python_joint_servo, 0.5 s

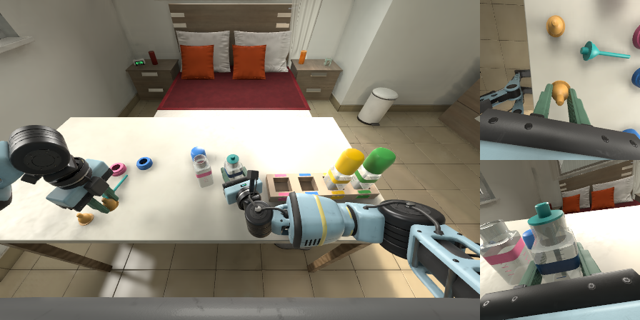R joints 83 22 -95 104 -30 -63 -86, 560 28 53, 91 37 -17, 37 -93 0, 51. L joints 99 74 -76 121 83 -88 125, 416 362 82, 0 0 -100, 98 -19 0, 27. Torso joints 388. Base. Head 0 49. Camera 199 0 508, 66 0 -75, 0 -100 0
right.servo_j([1.442, 0.381, -1.650, 1.815, -0.519, -1.105, -1.498])
right.gripper.move(0.051)
left.servo_j([1.719, 1.291, -1.333, 2.108, 1.443, -1.534, 2.188])
left.gripper.move(0.027)
torso.move(0.388)
base.move(0.000, 0.000, 0.000)
head.move(0.001, 0.848)

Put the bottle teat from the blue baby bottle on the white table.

right.servo_j([1.442, 0.381, -1.650, 1.815, -0.520, -1.107, -1.499])
right.gripper.move(0.040)
left.servo_j([1.593, 1.348, -1.382, 2.078, 1.348, -1.382, 2.122])
left.gripper.move(0.022)
